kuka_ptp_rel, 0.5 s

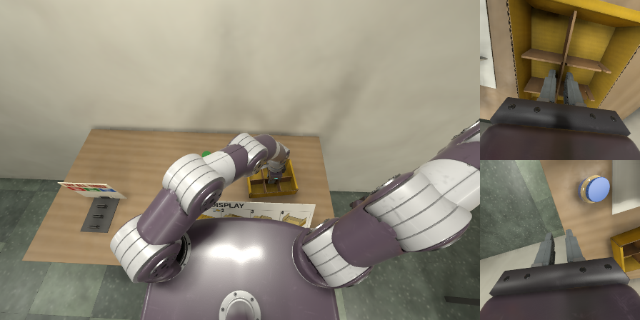R joints 57 28 33 119 -11 0 -36, 207 -413 160, 0 0 -100, 16 99 0, 24. L joints -42 62 40 43 0 35 -40, 412 -133 56, 0 0 -100, 99 12 0, 20. Torso joints 848. Base. Camera 9 -1 907, 51 2 -86, 3 -100 0

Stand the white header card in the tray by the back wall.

R: PTP_REL {A1 0.04, A2 -0.01, A3 0.04, A4 0.01, A5 -0.02, A6 -0.05, A7 -0.02}
L: PTP_REL {A1 -0.20, A2 -3.45, A3 0.89, A4 2.18, A5 0.01, A6 0.42, A7 0.20}
L: GRIP(24.0)
